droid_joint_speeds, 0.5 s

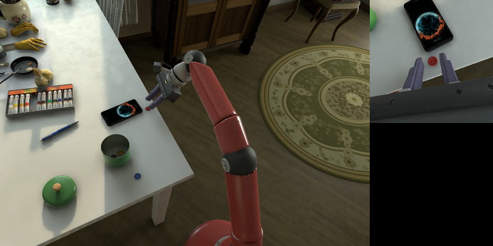R joints 3 31 0 51 40 92 100, 645 112 39, 10 64 -76, 99 -16 0, 30. Torso joints 130. Camera 111 359 765, 45 -36 -82, -47 -88 13

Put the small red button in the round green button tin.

[-0.02, -0.02, 0.00, 0.15, -0.01, -0.11, -0.06, 0.72, 0.000]
